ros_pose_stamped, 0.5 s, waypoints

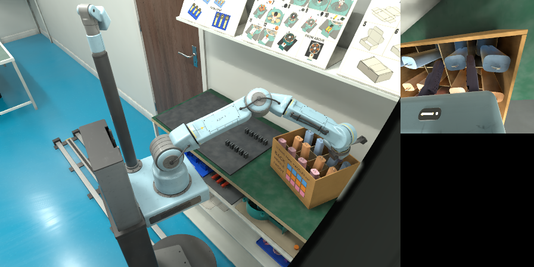R 704 -290 161, 37 15 -92, 0 -99 -17, 46. Base. Camera -178 -881 1085, 32 71 -63, 89 -46 -7
pose: {position: {x: 0.7044, y: -0.2903, z: 0.1609}, orientation: {x: -0.979, y: 0.014, z: -0.189, w: 0.082}}
gripper: {position: 0.0462}
base: {forward: 0.0000, left: 0.0000, turn_left: 0.000}

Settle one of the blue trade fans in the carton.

pose: {position: {x: 0.7066, y: -0.2864, z: 0.1552}, orientation: {x: -0.978, y: 0.014, z: -0.189, w: 0.082}}
